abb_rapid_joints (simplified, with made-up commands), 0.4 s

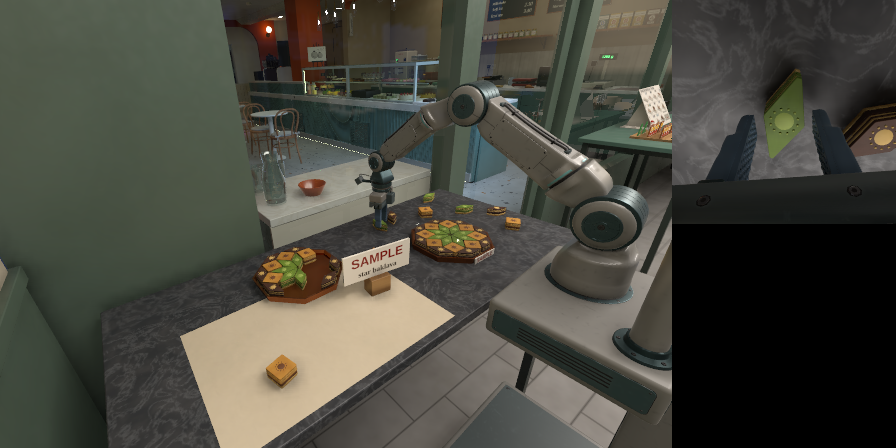R joints -6 51 -2 79 2 51 -21, 671 50 893, 0 0 -100, 41 -91 0, 44. Torso joints 546. Base. Camera -89 812 1415, 72 -53 -44, -61 -79 -6
MoveAbsJ [-6.0,50.6,-2.3,78.6,2.3,50.7,-21.2], v10, fine, tool0;
g_MoveTo 43.8;
Set_torso [545.6];
Set_base [0.0,0.0,0.0];

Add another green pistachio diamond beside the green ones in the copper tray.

MoveAbsJ [-6.0,50.7,-2.3,78.3,2.3,51.0,-21.2], v10, fine, tool0;
g_MoveTo 26.8;
